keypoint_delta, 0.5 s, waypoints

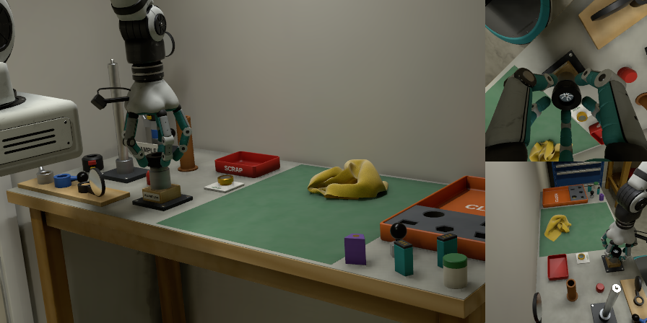R -196 374 1513, 0 100 0, 69 0 73, 54, tips 0 -34 146, 33 -11 147, 21 28 146, -21 28 147, -33 -11 147. Base. Camera 469, -2 25 97, 100 8 0

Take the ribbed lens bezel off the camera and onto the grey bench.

R500500500515500526486500474t500516495i479507493m488483493r513483493l521507493
